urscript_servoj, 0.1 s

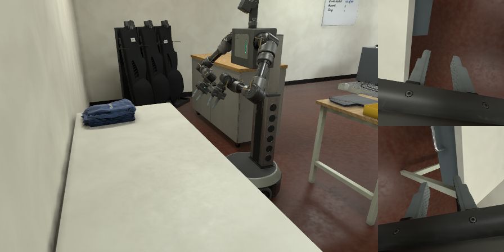R joints 39 35 -86 123 -3 -82 -6, 457 -122 879, 66 11 -74, 74 11 67, 40. L joints 30 32 -80 128 79 -98 -85, 437 180 898, 47 -10 -88, -88 -3 -47, 34. Torso joints 824. Base. Camera 1075 1860 1446, -25 -90 -36, -96 28 -2
servoj([0.6878, 0.6098, -1.4982, 2.1403, -0.0574, -1.4238, -0.1104]) # right
rq_move(163) # right
servoj([0.5267, 0.5547, -1.3926, 2.2357, 1.3805, -1.7176, -1.4831]) # left
rq_move(175) # left
set_torso([0.824])
set_base([0.000, 0.000, 0.0000])

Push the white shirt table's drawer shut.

halt
